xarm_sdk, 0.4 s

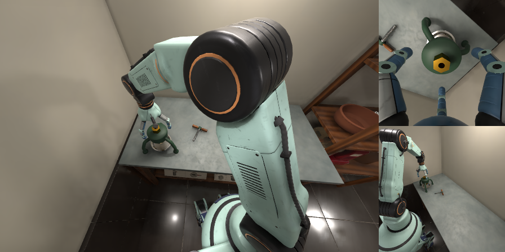R 427 282 190, 0 0 -100, 26 96 0, 126, tips 0 -71 147, 61 36 146, -61 36 147. Base. Camera 43 194 700, 56 -13 -82, -22 -98 0
arm.set_servo_cartesian([427.5, 282.3, 190.4, 179.9, 0.1, 164.8])
arm.set_gripper_position(753)
arm.move_thumb(0.0, -70.8, 146.6)
arm.move_index(61.4, 35.9, 146.2)
arm.move_middle(-61.3, 35.6, 146.9)
base.move(0.0, 0.0, 0.0)

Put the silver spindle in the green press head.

arm.set_servo_cartesian([429.1, 278.4, 190.3, 180.0, 0.0, 165.5])
arm.set_gripper_position(715)
arm.move_thumb(0.0, -64.8, 146.6)
arm.move_index(55.9, 32.5, 146.7)
arm.move_middle(-56.3, 32.5, 146.9)
base.move(0.2, 0.0, 0.0)
